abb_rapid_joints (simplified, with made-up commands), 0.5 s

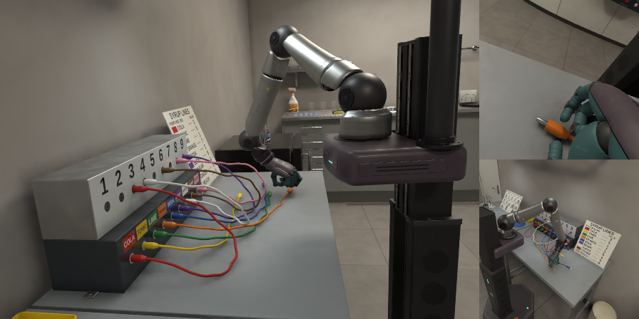R joints 57 61 14 98 131 -63 12, 238 -353 19, -7 -26 -96, -96 27 0, 15, tips 17 26 106, 17 68 107, 6 44 74, -10 40 66, -22 40 59. Torso joints 806. Base. Camera 313 925 416, 7 -97 -21, -100 -6 -7
MoveAbsJ [56.7,60.8,13.7,97.5,131.3,-63.1,12.5], v10, fine, tool0;
g_MoveTo 14.7;
Set_thumb [17.2,26.1,106.1];
Set_index [17.3,68.0,107.3];
Set_middle [6.2,43.7,73.9];
Set_ring [-10.2,39.9,66.1];
Set_little [-21.6,39.6,59.0];
Set_torso [805.5];
Set_base [0.0,0.0,0.0];

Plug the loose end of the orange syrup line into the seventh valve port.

MoveAbsJ [57.3,64.0,13.0,96.3,132.4,-61.9,15.1], v50, fine, tool0;
g_MoveTo 14.9;
Set_thumb [17.1,26.0,106.0];
Set_index [17.3,68.0,107.2];
Set_middle [6.3,43.4,73.9];
Set_little [-21.7,39.4,58.5];
Set_base [0.0,-0.2,0.0];
